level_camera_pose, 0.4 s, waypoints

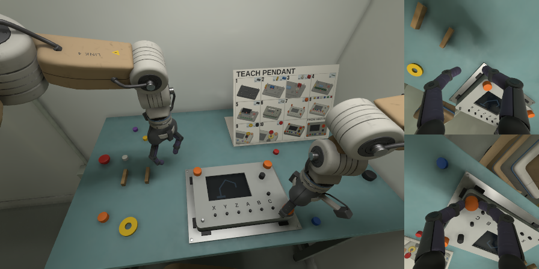R 244 495 193, 0 100 0, -80 0 -59, 22, tips 0 -20 146, 0 19 147. L -110 454 343, 0 100 0, 68 0 73, 40, tips 0 28 146, 0 -28 147. Base. Camera 563, 0 72 69, 100 0 0
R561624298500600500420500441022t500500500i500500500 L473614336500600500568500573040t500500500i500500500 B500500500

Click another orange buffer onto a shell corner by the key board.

R561624298500600500420500440021t500499500i500501500
